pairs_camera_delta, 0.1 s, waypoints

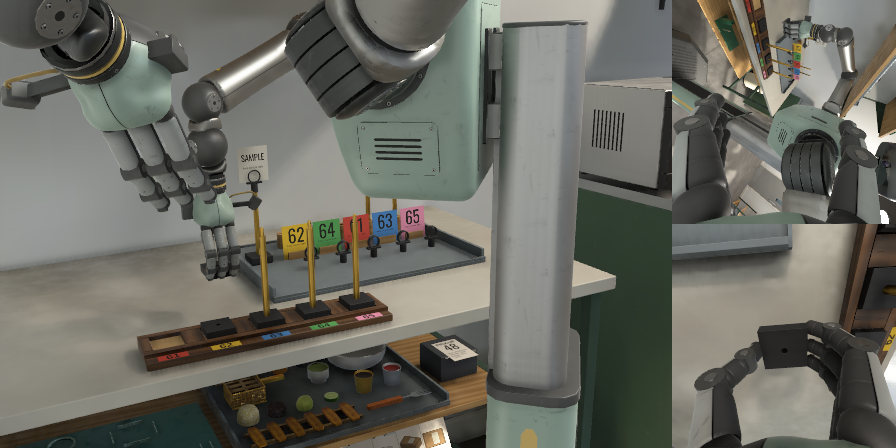R -232 80 1354, 3 96 27, 43 23 -87, 46, tips 0 -32 144, 23 32 146, 0 32 146, -23 32 146. L -150 -97 656, 19 22 96, -12 -96 24, 126, tips 0 76 145, 23 -74 147, 0 -74 147, -23 -74 147. Base. Camera 527, -3 -96 -27

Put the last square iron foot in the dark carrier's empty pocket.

R: position x=-14 y=+11 z=-30 rotation rx=-0.1 ry=-0.2 rz=+0.1 grip=-14 thumb thumb_x=+0 thumb_y=+32 thumb_z=-11 index index_x=+0 index_y=-20 index_z=-5 middle middle_x=+0 middle_y=-19 middle_z=-4 ring ring_x=+0 ring_y=-20 ring_z=-5 | L: position x=+0 y=+0 z=+0 rotation rx=-0.7 ry=-0.2 rz=+0.2 index index_x=+0 index_y=+0 index_z=+0 middle middle_x=+0 middle_y=+0 middle_z=+0 ring ring_x=+0 ring_y=+0 ring_z=+0 | base forward=+0 left=+0 turn_left=+0.0
